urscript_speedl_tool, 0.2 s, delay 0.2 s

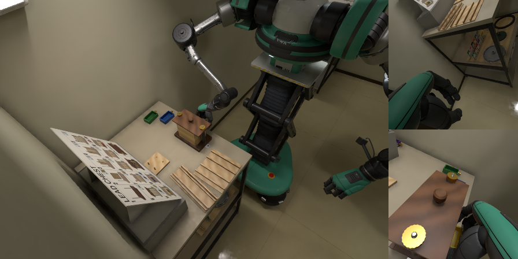R -31 799 676, -15 95 -26, -76 5 65, 29, tips 15 17 124, 15 77 125, 7 45 63, -10 43 56, -22 42 51. L 457 827 336, 0 100 0, 98 0 18, 13, tips 15 -33 124, 24 -61 125, 7 -61 125, -10 -40 66, -21 -39 60. Base. Camera 1672, -7 78 63, 100 9 0

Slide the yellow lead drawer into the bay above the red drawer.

speedl(in_tool([0.000, 0.000, 0.000, 0.00, 0.00, 0.00]), a=5) # right
rq_move(164) # right
set_thumb([0.000, 0.005, 0.000]) # right
set_index([0.000, -0.006, 0.000]) # right
set_middle([0.000, -0.002, 0.017]) # right
set_ring([0.000, 0.001, 0.016]) # right
set_little([0.001, 0.001, 0.015]) # right
speedl(in_tool([0.000, 0.000, 0.000, 0.00, 0.00, 0.00]), a=5) # left
rq_move(220) # left
set_thumb([0.000, 0.000, 0.000]) # left
set_index([0.000, 0.000, 0.000]) # left
set_middle([0.000, 0.000, 0.000]) # left
set_ring([0.000, 0.000, 0.000]) # left
set_little([0.000, 0.000, 0.000]) # left
set_base([0.000, 0.000, 0.00])
